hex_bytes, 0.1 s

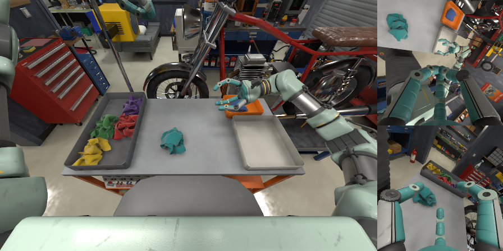R 121 335 390, -96 26 -9, -10 0 100, 74, tips 0 -45 147, 39 22 146, -39 23 146. L -94 66 395, 58 81 6, 48 -40 78, 0, tips 0 2 146, 4 -5 147, -6 -3 149. Base. Head 0 52. Camera 1531, 0 79 61, 100 0 0

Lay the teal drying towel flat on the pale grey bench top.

800800800800800800799800800800800800800800800800800800800800800800FCC8007F07EF7E98127E781A8107EB800800800800800
